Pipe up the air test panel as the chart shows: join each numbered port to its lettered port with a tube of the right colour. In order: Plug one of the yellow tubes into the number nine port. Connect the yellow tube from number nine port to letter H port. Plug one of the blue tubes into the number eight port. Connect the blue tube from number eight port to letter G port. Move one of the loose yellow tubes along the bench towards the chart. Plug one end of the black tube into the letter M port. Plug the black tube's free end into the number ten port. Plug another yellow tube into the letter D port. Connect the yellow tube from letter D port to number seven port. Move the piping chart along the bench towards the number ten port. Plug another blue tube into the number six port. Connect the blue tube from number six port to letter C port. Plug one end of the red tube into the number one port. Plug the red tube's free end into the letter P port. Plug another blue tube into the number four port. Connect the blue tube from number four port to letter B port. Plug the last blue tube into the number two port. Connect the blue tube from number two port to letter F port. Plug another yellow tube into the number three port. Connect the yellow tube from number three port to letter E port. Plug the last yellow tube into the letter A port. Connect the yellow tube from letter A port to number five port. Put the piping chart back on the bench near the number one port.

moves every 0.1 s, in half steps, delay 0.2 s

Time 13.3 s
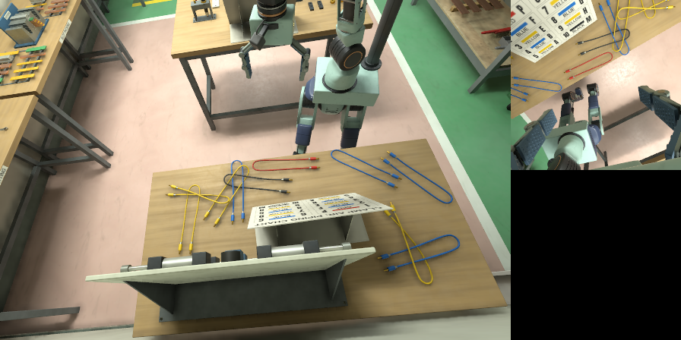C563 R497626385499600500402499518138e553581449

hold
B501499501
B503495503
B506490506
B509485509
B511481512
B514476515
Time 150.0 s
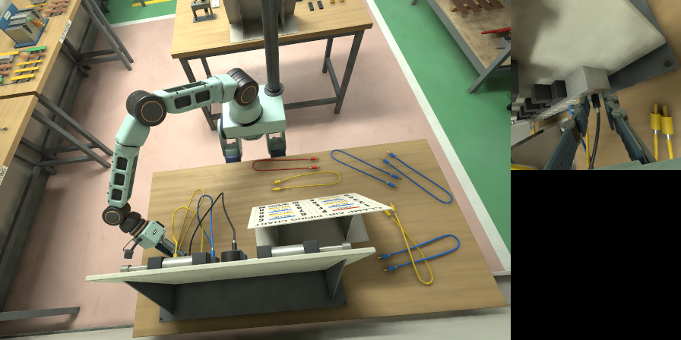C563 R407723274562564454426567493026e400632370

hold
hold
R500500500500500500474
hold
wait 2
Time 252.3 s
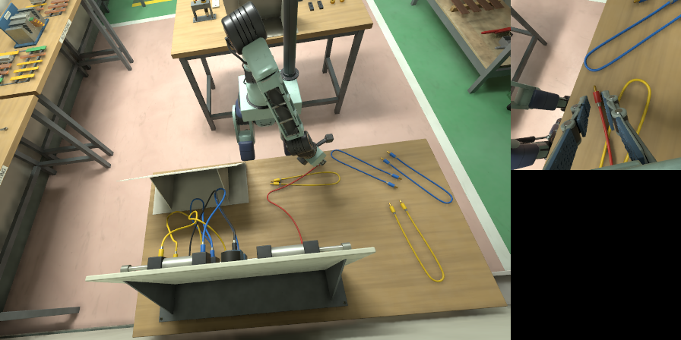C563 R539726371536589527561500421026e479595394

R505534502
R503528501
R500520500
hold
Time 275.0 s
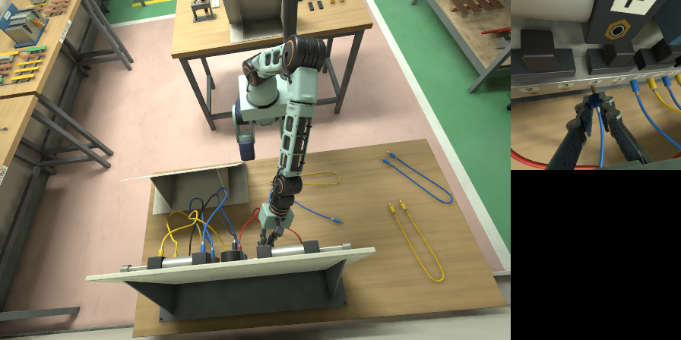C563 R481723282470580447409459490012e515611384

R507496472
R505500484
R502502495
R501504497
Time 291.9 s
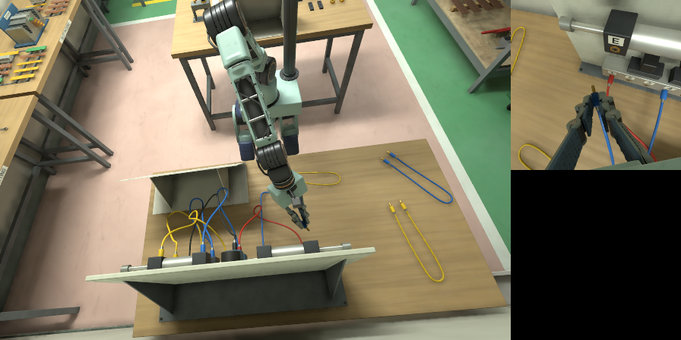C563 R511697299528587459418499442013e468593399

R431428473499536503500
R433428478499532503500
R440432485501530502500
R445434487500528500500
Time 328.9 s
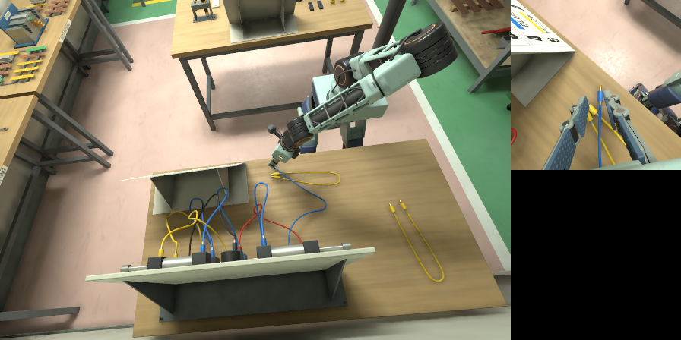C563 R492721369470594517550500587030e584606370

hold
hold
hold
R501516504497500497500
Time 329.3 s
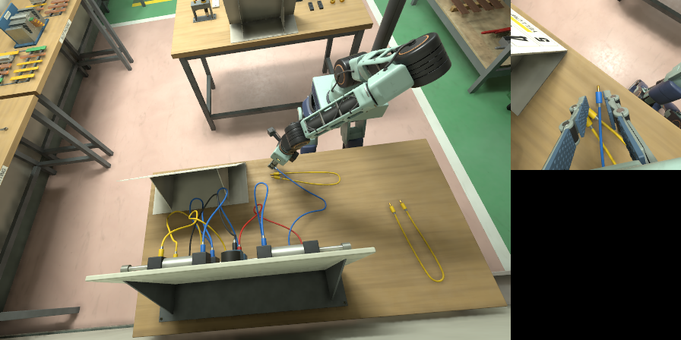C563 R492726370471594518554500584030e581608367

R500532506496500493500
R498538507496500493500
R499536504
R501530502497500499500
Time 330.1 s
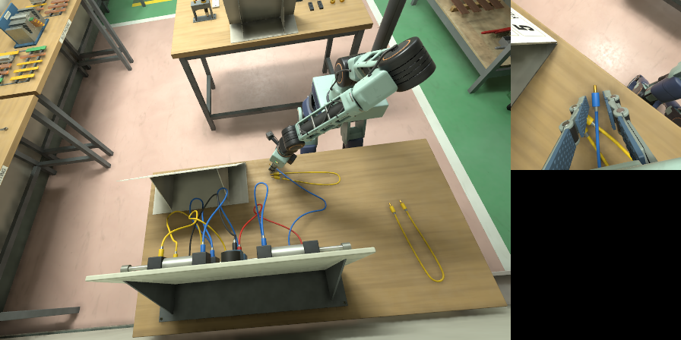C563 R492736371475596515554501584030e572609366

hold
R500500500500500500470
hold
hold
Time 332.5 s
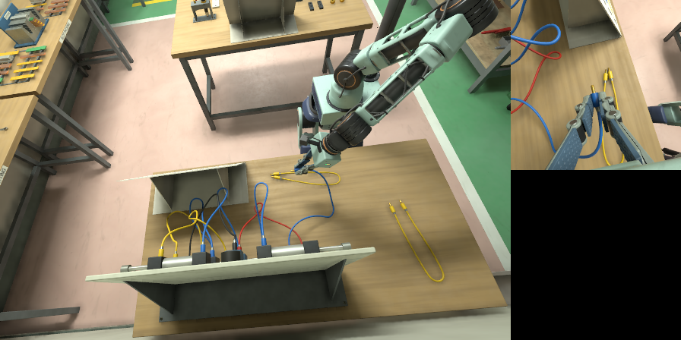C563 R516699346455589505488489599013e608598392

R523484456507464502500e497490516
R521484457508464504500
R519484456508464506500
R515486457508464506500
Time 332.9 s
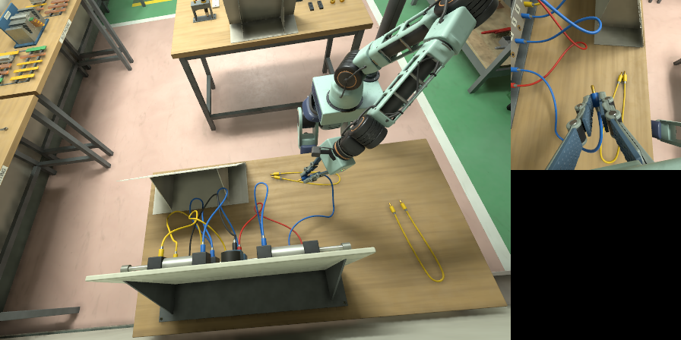C563 R522696337453588498462482591013e608597396

R512488454508464506500
R508488455508464506500
R503490454508464506500
R499490454508464506500
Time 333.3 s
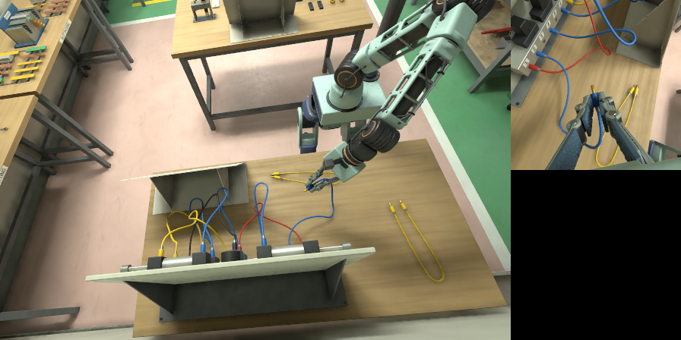C563 R525693327450586491440473575013e607595397

R495492453509464508500
R491492450508464510500
R488494451506466511500
R483496451508466512500
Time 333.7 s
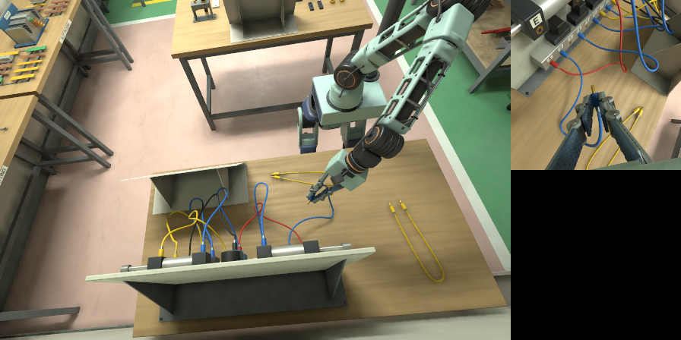C563 R524690316449584483424465554013e603594396

R477498451508464512500
R472500448506464513500
R467498448505464513500
R464498449505466513500
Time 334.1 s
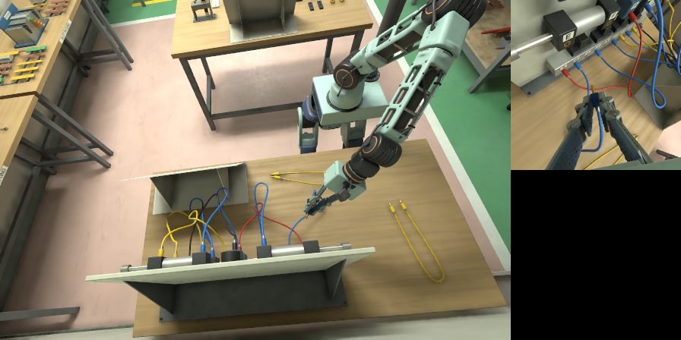C563 R520690305447581475416455530013e599595391

R457500447503466514500
R445502449503466514500
R426504456501472510500
R412504467501478508500
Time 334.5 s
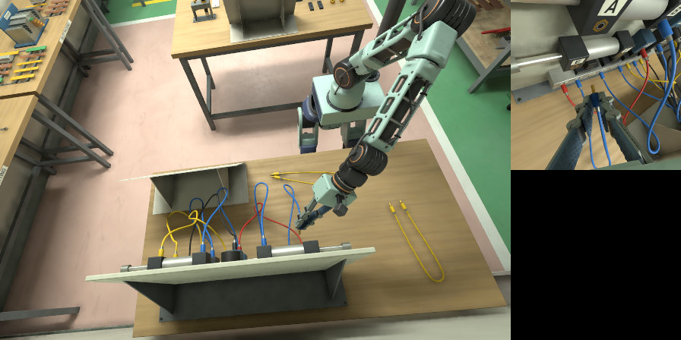C563 R512690294447577464417445507013e592596386

R414502479498484507500
R423500486496490506500
R438500492495492504500
R456500496495494504500
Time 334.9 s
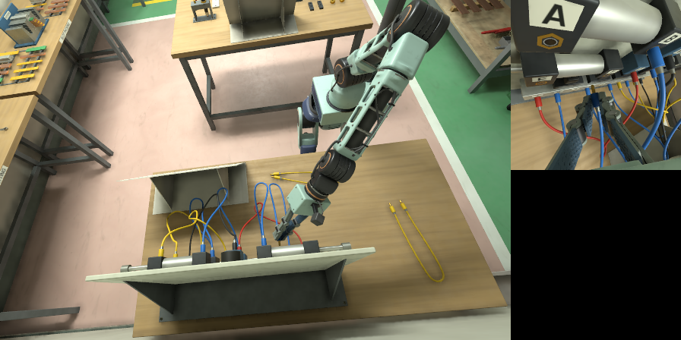C563 R494690287448573456420440494013e577596380

R477500500
hold
hold
hold
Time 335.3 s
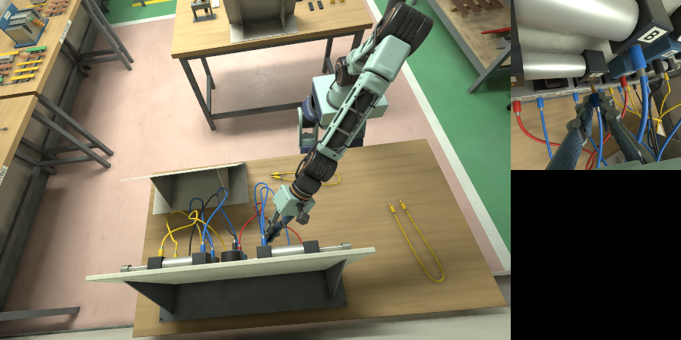C563 R486690286448571453422438493013e569597379

hold
hold
hold
R498504494506502500500
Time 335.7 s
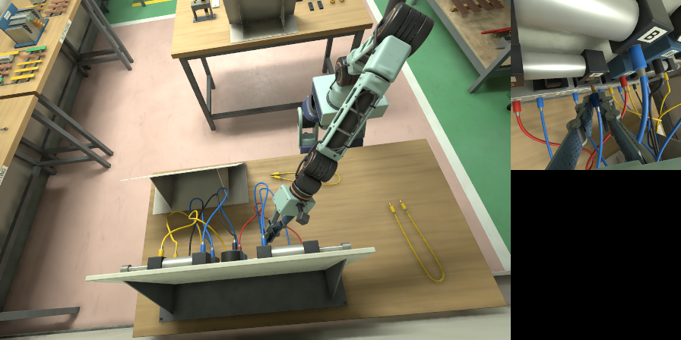C563 R486690286448571453422438493013e569597379

R496506489509504501500
R498506488507504502500
R501502489
R501500489
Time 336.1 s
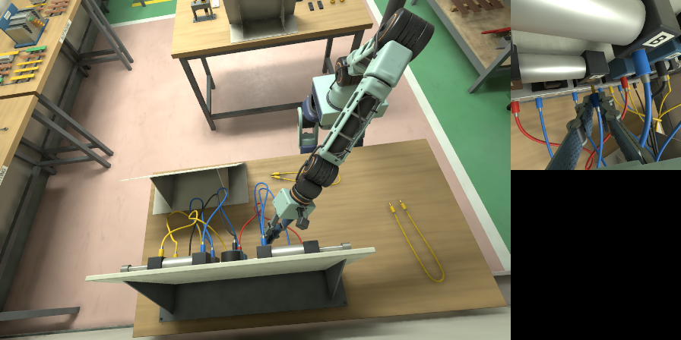C563 R485691285447573457422438492013e569598377

R501500489
R502500489
R502500487
R502500480
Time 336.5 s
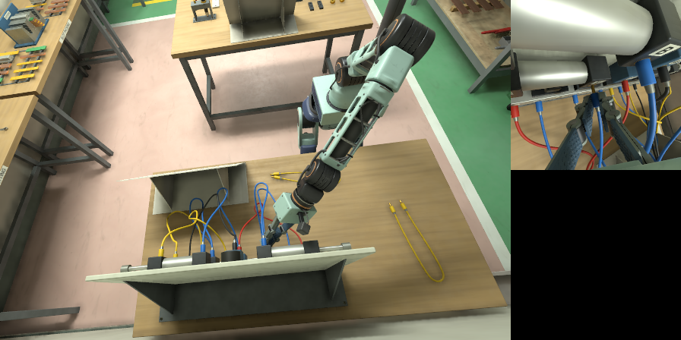C563 R486691282446573457422438492013e570600375

R504500475
R506498468
R507496464
R507496466
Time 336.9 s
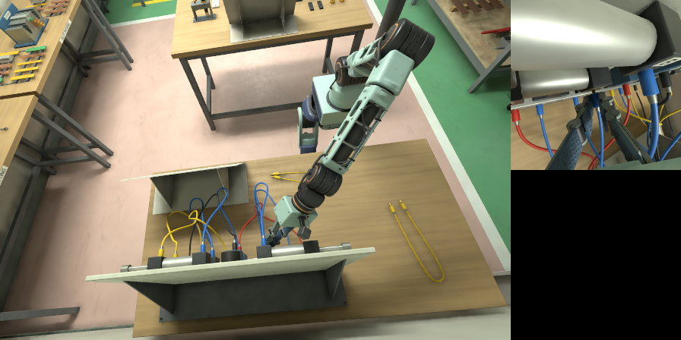C563 R486691280446574459422438492013e570602373

hold
R502498489
R499502498
R500502500
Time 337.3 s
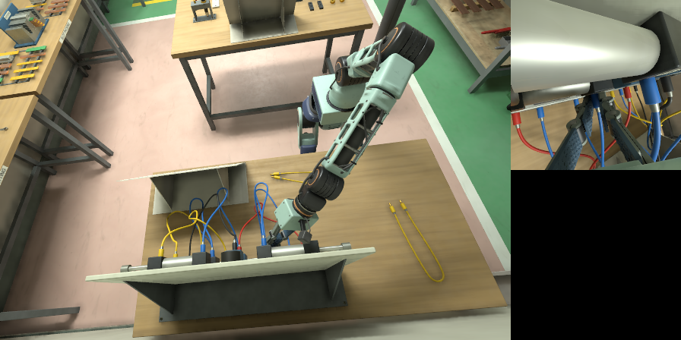C563 R486691279446574460422438492013e570603371

R501500502
R501500502
hold
hold
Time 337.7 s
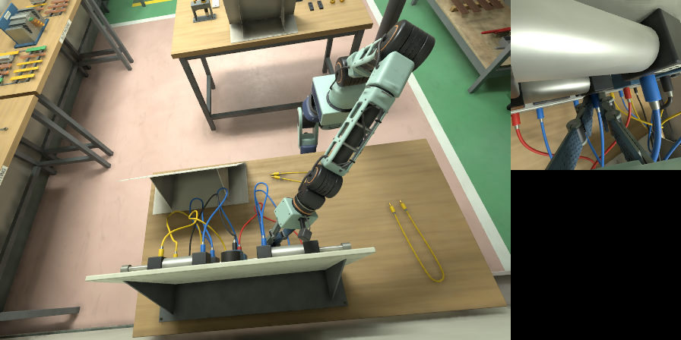C563 R486691279446573457422438492013e570602372

R501500502500500500510
R501500502500500500506
hold
hold
hold
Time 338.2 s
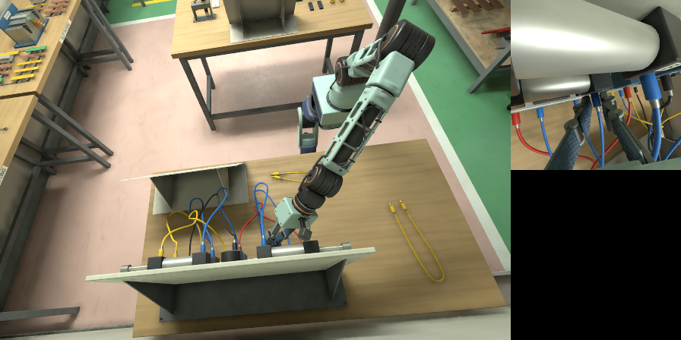C563 R486691279446573457422438493019e570602372

R501498502
R501498504
hold
hold
R500500500502500499481
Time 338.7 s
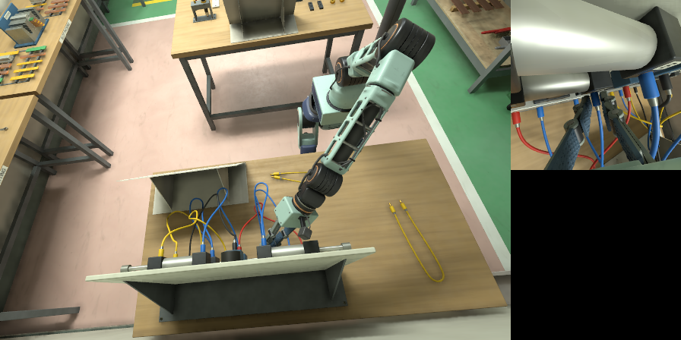C563 R486691280446573457422438492019e570602373

hold
hold
hold
hold
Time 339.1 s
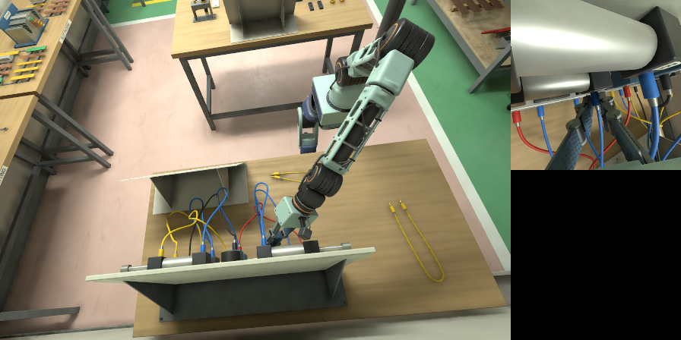C563 R486691280446573458422438492014e570602373

R501500497
R502498495
R504496486
R507496477
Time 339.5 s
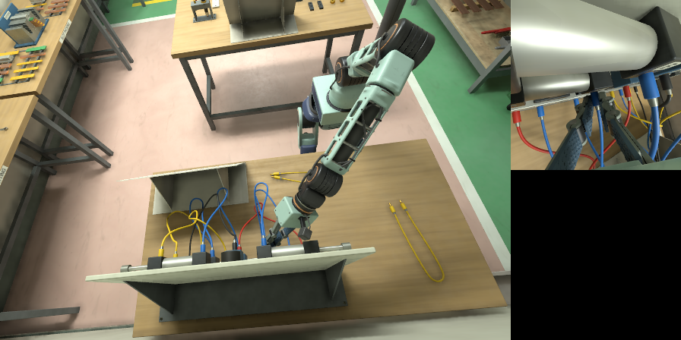C563 R486691280446573458422438492013e570602373

R507496472
R506496475
R505498484494496502500
R501500496
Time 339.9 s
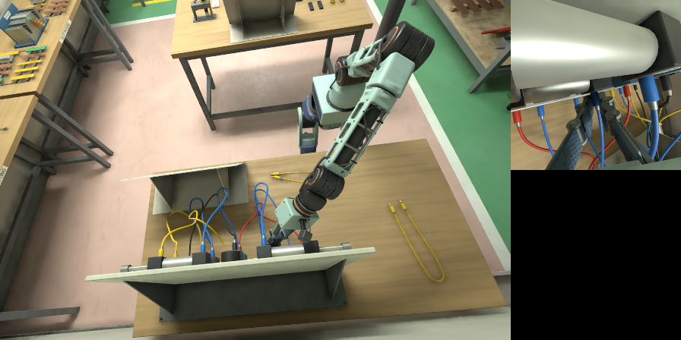C563 R486691279446574461421439492013e570603371

R500500500
R500500500
R500500500
hold
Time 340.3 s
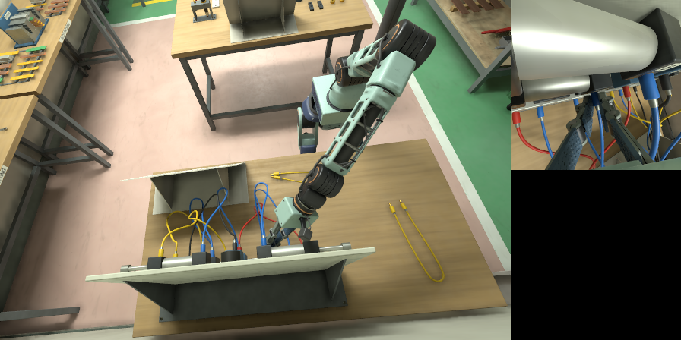C563 R486691279446573458422438492013e571602372

hold
R501500497
R504498494502500499500
R505496484
R508496474
R508496474
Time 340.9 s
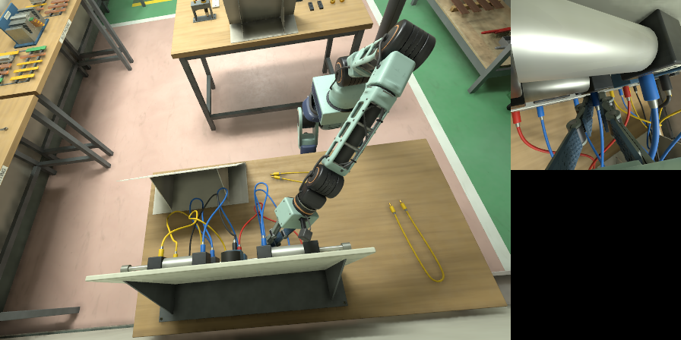C563 R486691279446574460422438492013e571602372

R507496477
R504498486494496502500
R501500497
R500500500
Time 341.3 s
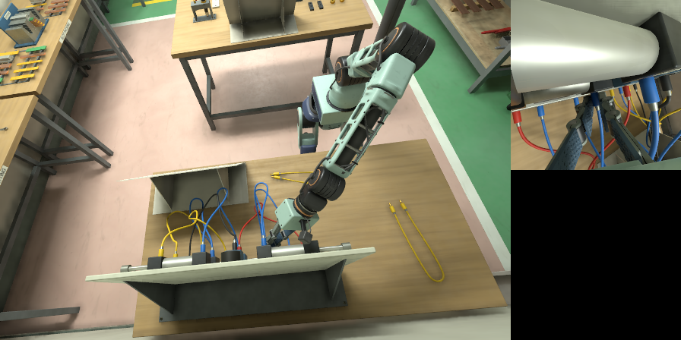C563 R486691279445574461422438492013e571603371

R501500502
hold
hold
R502500499500500500513
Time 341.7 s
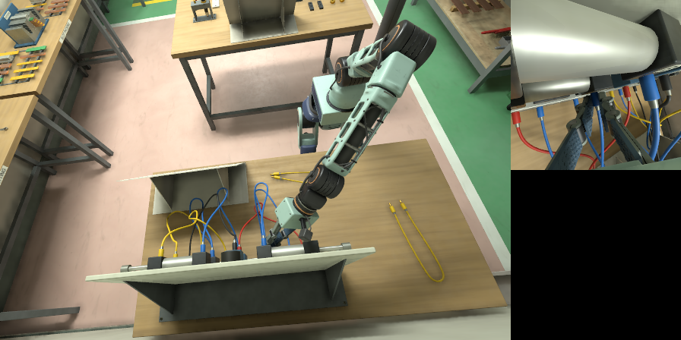C563 R486691279445573459422438492013e571602372

hold
R501500502
hold
R506494506499498498500
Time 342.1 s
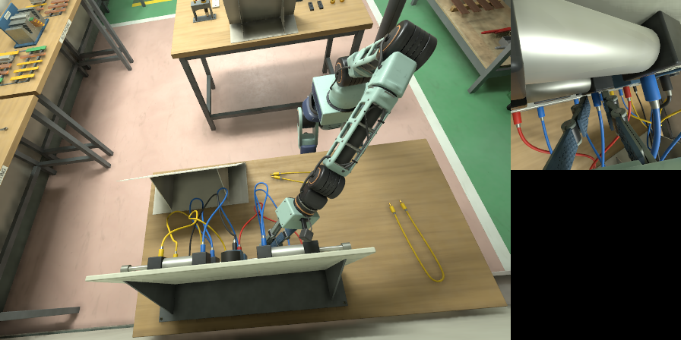C563 R487691279445573459422438492026e571602372

R522482516497498497500
R539470529494498496500
R557464542494500494500
R567466553494506489500
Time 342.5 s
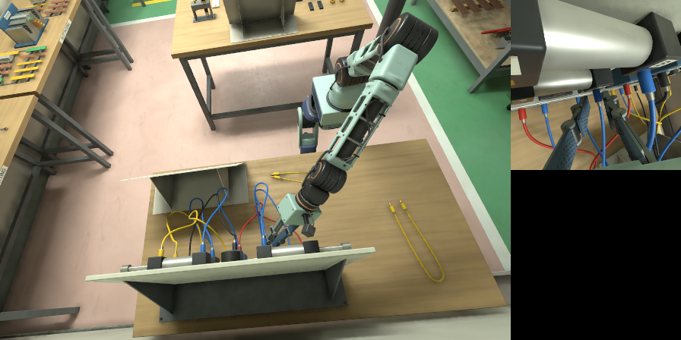C563 R490688282447573457421439493026e572600375

R576472563495514485500e545462569
R583478569498518482500e544466572
R584486573500518481500e534470575
R563494567497522484500
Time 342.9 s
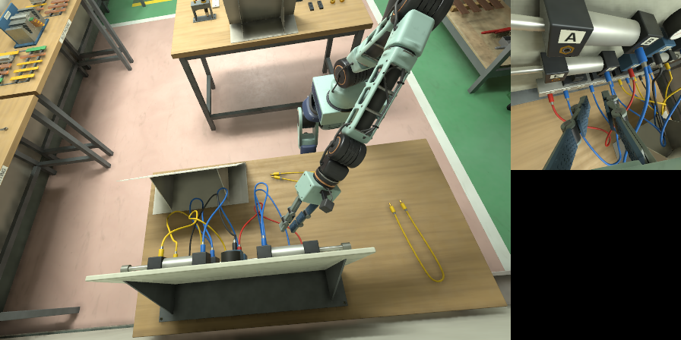C563 R505682294451575456416446500026e579591389

R537502559496528489500
R512510547495534491500
R491516537496536493500
R482520534494538494500
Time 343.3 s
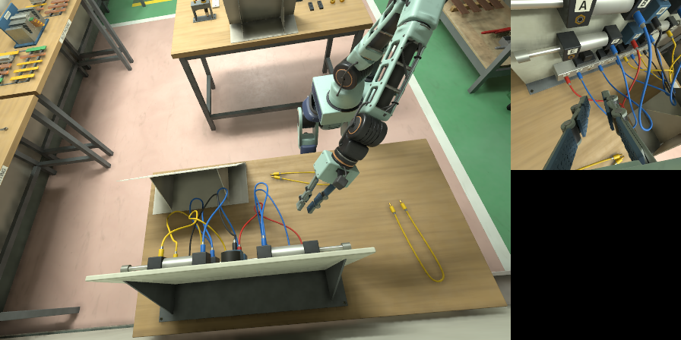C563 R517681308452579462412455517026e586586403

R480524534491538492500
R480528541491536492500
R481532544492536494500
R483536550490536495500
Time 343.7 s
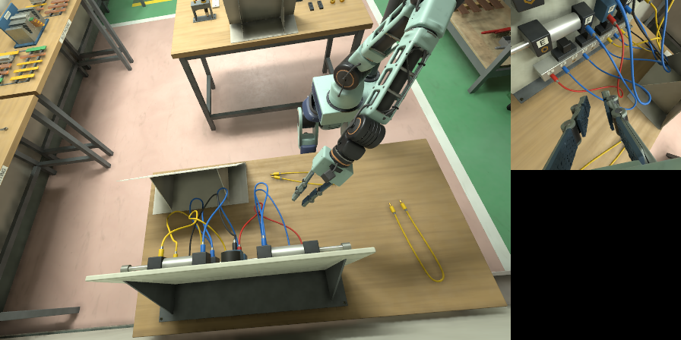C563 R513686315448580471418462543026e592588400

R487540555488536496500
R486544558487536494500
R483546555488536496500
R480548551488536496500
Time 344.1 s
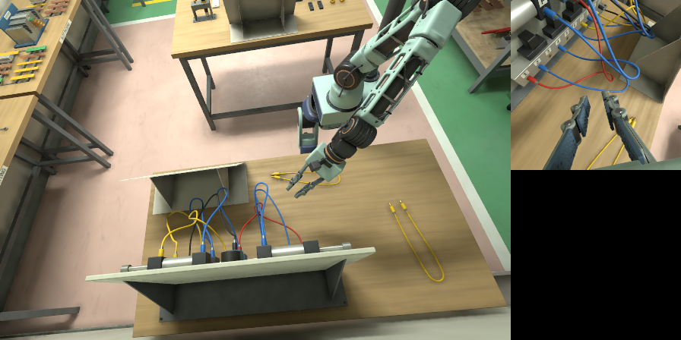C563 R509694327444580479432470567026e598592397

R475552551488536496500
R474552547490534495500
R473550543490536495500
R474546541490536495500
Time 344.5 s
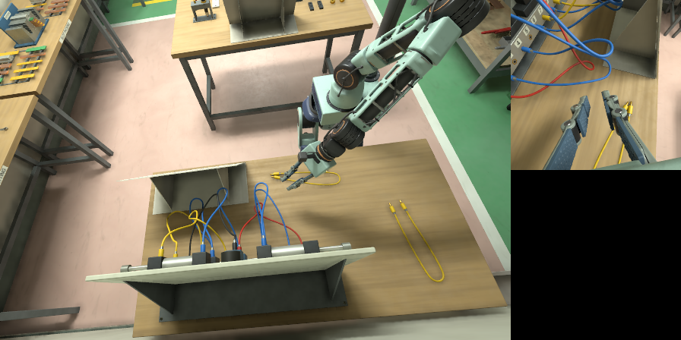C563 R505705338443581487452479585026e601596391

R475540538490534495500
R480530534490534495500
R486520532490536495500
R490512531490538497500
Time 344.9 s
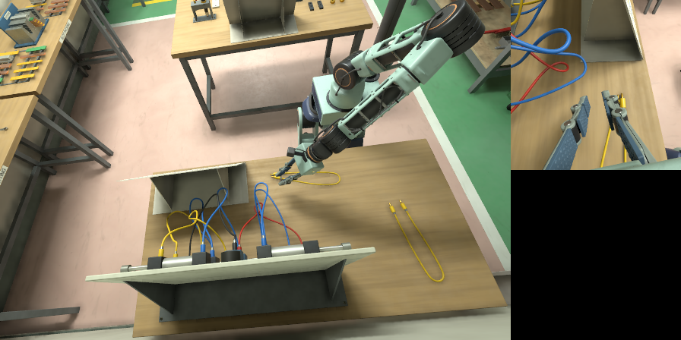C563 R499715346443582496475488596026e599601382

R493504528490536497500
R495508527490536497500
R496520525490536497500
R496534518493530498500
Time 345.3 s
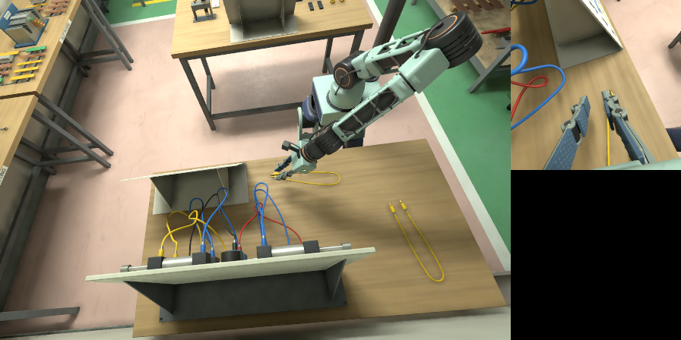C563 R497717353446584505503496600026e598604377

R498544511497522497500
R500536506497512499500
R501516502
R503502501500500500500
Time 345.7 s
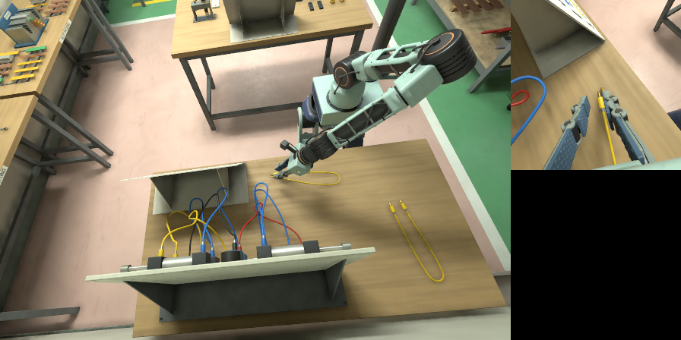C563 R496725356449585512523500597026e597610370

hold
hold
R517508494499500498500
R534520488499500496500
R540530488499498496500
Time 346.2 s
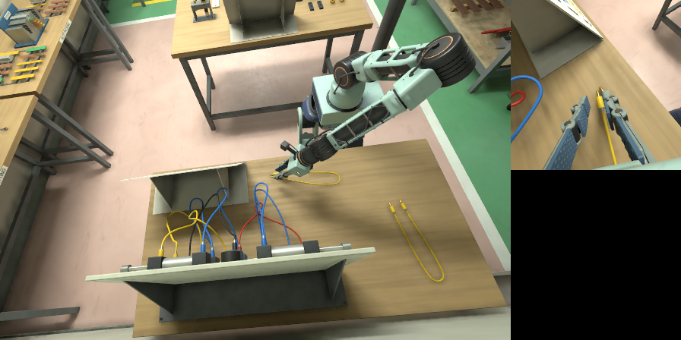C563 R496726357449585512524500597026e596611369

R531536492501498496500
R520536495
R508530499499500498500
R506516513
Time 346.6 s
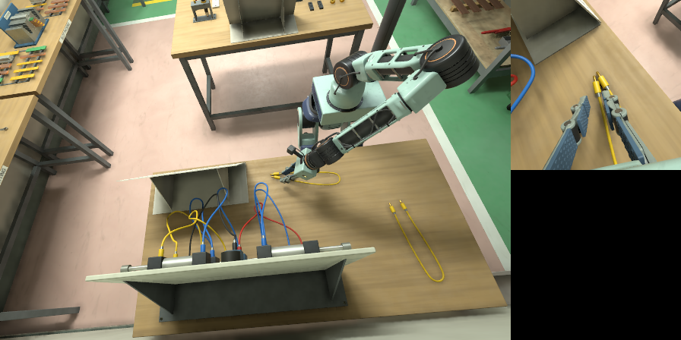C563 R504732354451587512523500597026e599613369

R506504523
R506500517
R501500504
R495500491
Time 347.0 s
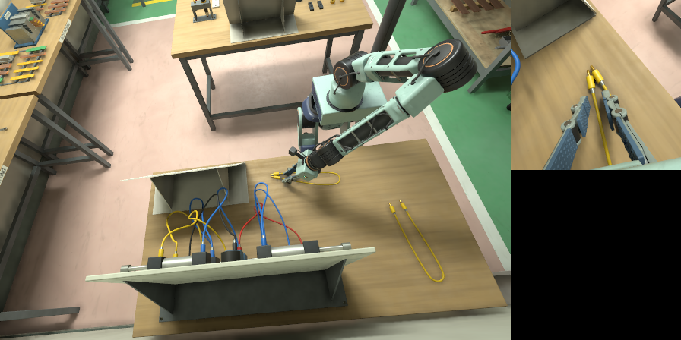C563 R505736357452587511523500597026e598613368

R486500484
R476500491
R466500501
R464500506
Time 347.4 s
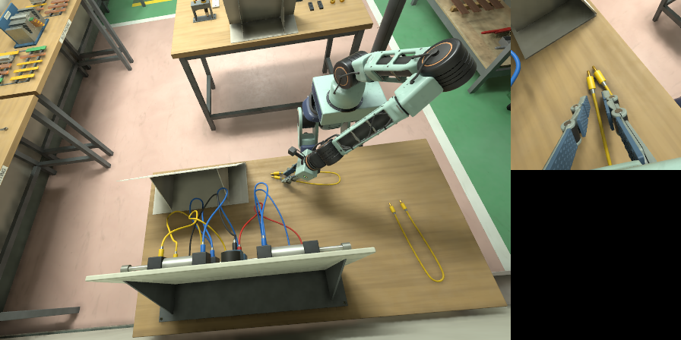C563 R504736356452587511523500597026e597614367

R468500507
R482500504
R494502502
hold
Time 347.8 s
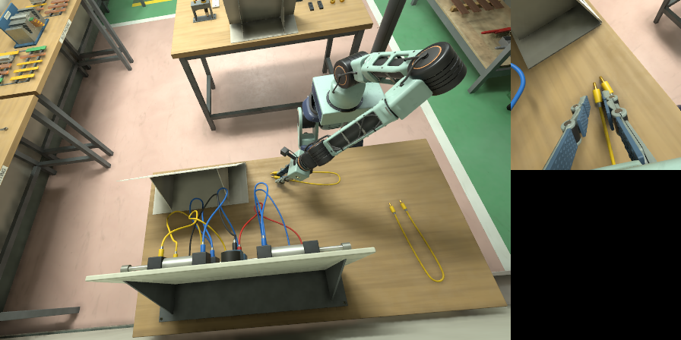C563 R497736356452587512523500597026e590613365

hold
R500500500500500500474
hold
hold
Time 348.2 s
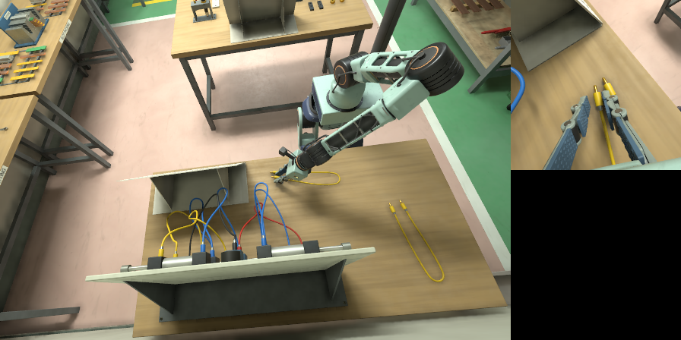C563 R496736356452587511523500597026e590613365

hold
hold
R500480500
R502454499500498500500
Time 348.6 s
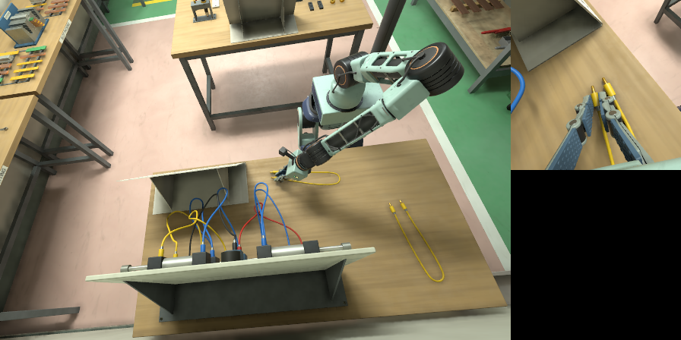C563 R496736356452587511523500597013e590613365

R510430499500494500500
R516412497502488499500
R525406493502480499500
R535406492504472499500
